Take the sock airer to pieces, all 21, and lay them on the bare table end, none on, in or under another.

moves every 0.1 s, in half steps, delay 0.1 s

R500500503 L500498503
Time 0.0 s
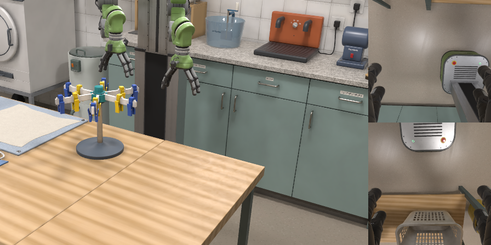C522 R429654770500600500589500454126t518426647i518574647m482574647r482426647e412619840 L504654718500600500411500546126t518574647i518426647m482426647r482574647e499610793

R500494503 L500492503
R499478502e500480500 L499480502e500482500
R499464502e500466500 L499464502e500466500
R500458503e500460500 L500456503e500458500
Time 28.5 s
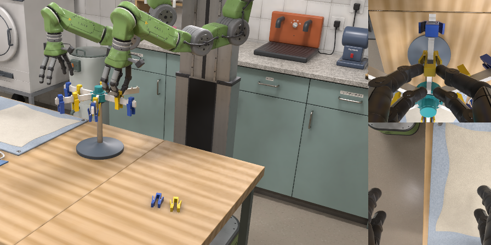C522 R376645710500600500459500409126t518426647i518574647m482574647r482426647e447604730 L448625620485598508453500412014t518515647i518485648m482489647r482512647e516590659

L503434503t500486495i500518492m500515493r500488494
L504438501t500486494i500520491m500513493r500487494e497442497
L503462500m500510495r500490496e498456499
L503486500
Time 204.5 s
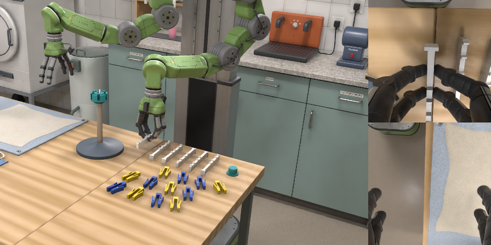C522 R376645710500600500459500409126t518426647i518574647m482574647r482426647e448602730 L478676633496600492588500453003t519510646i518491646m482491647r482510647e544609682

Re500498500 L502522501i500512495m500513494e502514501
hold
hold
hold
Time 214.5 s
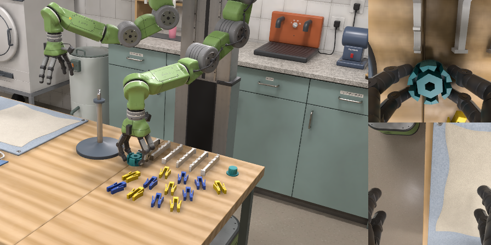C522 R376645710500600500459500409126t518426647i518574647m482574647r482426647e448602730 L467681604500600500589500454047t519532646i518469646m482469646r482531646e522605657

L502474501t500508500i500491500m500492500r500509500
L504452501t500513500i500486500m500487500r500514500
Re498498499 L510426503t500517500i500483500m500483500r500517500e509492505
Re500504500 L522410505500498500500t500517500i500482500m500482500r500518500
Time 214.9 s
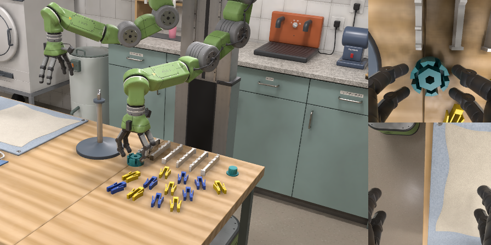C522 R376645710501600500459500409126t518426647i518574647m482574647r482426647e448602730 L467676604500600500589500454063t519540647i518461646m482461646r482539647e522604658

L543412507499496502500t500515500i500484500m500484500r500516500
L568426512499492502500
L585438515500490500500m500495500
L591440515498490499500m500498500
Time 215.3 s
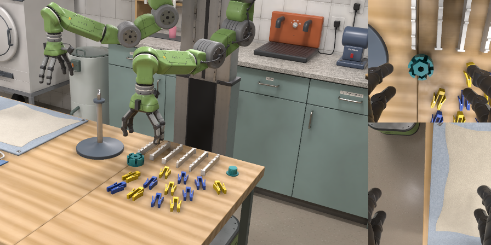C522 R376645710501600500459500409126t518426647i518574647m482574647r482426647e448602730 L476658605499600498590500456103t519560647i518441647m482441647r482559647e530602663

L594442515497490500500e551498536
L594444515497490500500
L593444516498490499500
L590446516498490499500
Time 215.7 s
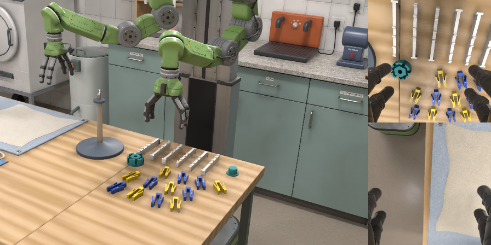C522 R376645710501600500459500409126t518426647i518574647m482574647r482426647e448602730 L495646609497600495593501463105t519561647i518440647m482440647r482561647e542601671

L580454513498492499500
L564464511498492499500
L536478506
L514492501
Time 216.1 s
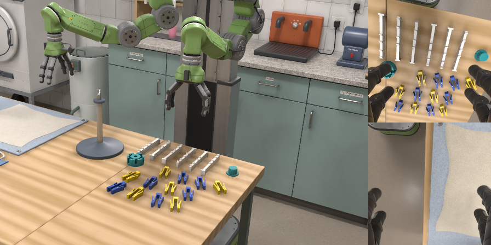C522 R376645710500600500459500409126t518426647i518574647m482574647r482426647e448602730 L511636611497600493595500469105t519561647i518440647m482440647r482561647e549598679

hold
L502500501
hold
hold
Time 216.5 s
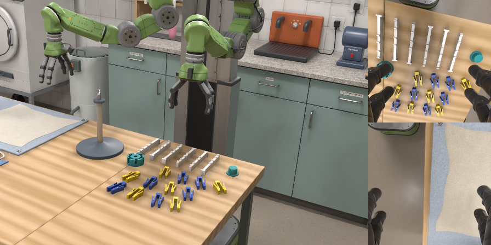C522 R376645710500600500459500409126t518426647i518574647m482574647r482426647e448602730 L512635611498600493595500469105t519561647i518440647m482440647r482561647e549597679

hold
hold
hold
hold
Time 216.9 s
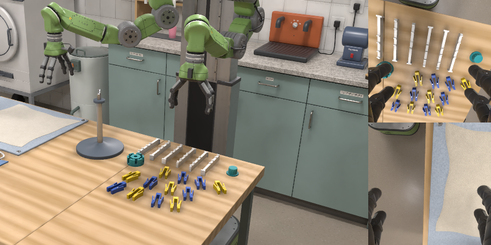C522 R376645710500600500459500409126t518426647i518574647m482574647r482426647e448602730 L512635612498600493595500469105t519561647i518440647m482440647r482561647e550597679

hold
hold
hold
hold
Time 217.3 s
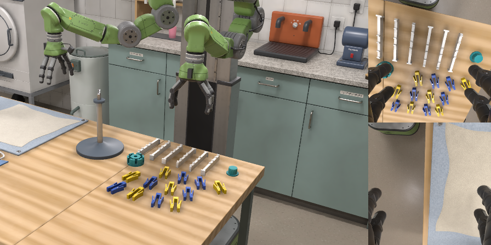C522 R376645710500600500459500409126t518426647i518574647m482574647r482426647e448602730 L512635611498600493595500469105t519561647i518440647m482440647r482561647e549597679

hold
hold
hold
hold
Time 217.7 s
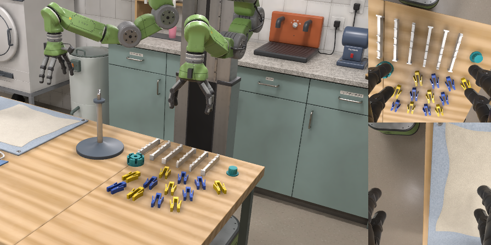C522 R376645710500600500459500409126t518426647i518574647m482574647r482426647e448602730 L512635611498600493595500469105t519561647i518440647m482440647r482561647e550597679

done
